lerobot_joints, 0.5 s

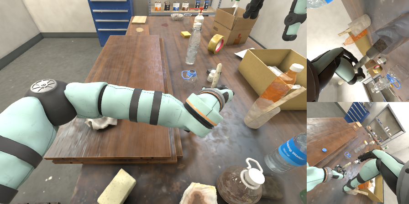R joints 137 78 -64 109 142 -125 107, 476 -182 370, 0 0 -100, 100 0 0, 81, tips 13 -10 103, 18 89 104, 3 90 105. L joints 107 19 -78 96 30 -69 27, 577 -201 151, 96 -3 -29, 3 100 0, 5, tips 14 -26 90, 15 -49 91, 5 -38 53. Torso joints 115. Camera 247 -3 433, 69 -1 -73, -2 -100 0
{"right_j1.pos": 136.6, "right_j2.pos": 78.2, "right_j3.pos": -64.4, "right_j4.pos": 109.5, "right_j5.pos": 141.8, "right_j6.pos": -125.0, "right_j7.pos": 107.2, "right_grip.pos": 100, "right_thumb_x.pos": 12.6, "right_thumb_y.pos": -10.3, "right_thumb_z.pos": 103.3, "right_index_x.pos": 17.8, "right_index_y.pos": 89.0, "right_index_z.pos": 104.3, "right_middle_x.pos": 3.4, "right_middle_y.pos": 89.6, "right_middle_z.pos": 105.3, "left_j1.pos": 107.4, "left_j2.pos": 19.3, "left_j3.pos": -78.4, "left_j4.pos": 95.5, "left_j5.pos": 30.4, "left_j6.pos": -68.5, "left_j7.pos": 26.7, "left_grip.pos": 6, "left_thumb_x.pos": 14.4, "left_thumb_y.pos": -26.0, "left_thumb_z.pos": 89.9, "left_index_x.pos": 15.3, "left_index_y.pos": -48.9, "left_index_z.pos": 91.4, "left_middle_x.pos": 5.4, "left_middle_y.pos": -37.9, "left_middle_z.pos": 53.2, "t1.pos": 114.6}

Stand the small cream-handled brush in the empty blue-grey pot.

{"right_j1.pos": 136.8, "right_j2.pos": 78.2, "right_j3.pos": -64.4, "right_j4.pos": 109.4, "right_j5.pos": 141.9, "right_j6.pos": -125.1, "right_j7.pos": 107.3, "right_grip.pos": 100, "right_thumb_x.pos": 12.6, "right_thumb_y.pos": -10.3, "right_thumb_z.pos": 103.3, "right_index_x.pos": 17.8, "right_index_y.pos": 89.0, "right_index_z.pos": 104.3, "right_middle_x.pos": 3.4, "right_middle_y.pos": 89.6, "right_middle_z.pos": 105.3, "left_j1.pos": 102.7, "left_j2.pos": 17.6, "left_j3.pos": -80.7, "left_j4.pos": 95.7, "left_j5.pos": 24.4, "left_j6.pos": -69.5, "left_j7.pos": 29.3, "left_grip.pos": 0, "left_thumb_x.pos": 14.9, "left_thumb_y.pos": -31.4, "left_thumb_z.pos": 87.8, "left_index_x.pos": 16.4, "left_index_y.pos": -43.0, "left_index_z.pos": 88.7, "left_middle_x.pos": 5.5, "left_middle_y.pos": -37.9, "left_middle_z.pos": 53.1, "t1.pos": 114.1}
